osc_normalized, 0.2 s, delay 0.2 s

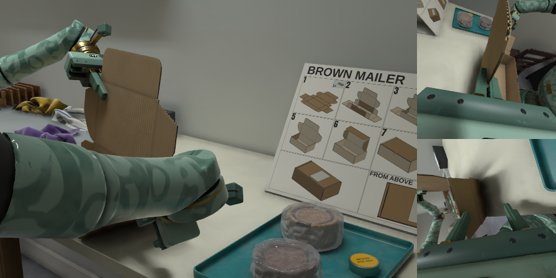R 478 -229 863, 9 82 -56, 10 -57 -82, 70. L 530 160 984, 5 -86 -50, -98 -15 15, 3. Base. Camera 220 -890 1196, 46 84 -28, 88 -47 0

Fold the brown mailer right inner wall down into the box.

[0.008, 0.015, -0.011, 0.005, 0.001, -0.001, -0.28, 0.000, 0.000, 0.000, 0.000, 0.000, 0.000, 1.00, 0.000, 0.000, 0.000]
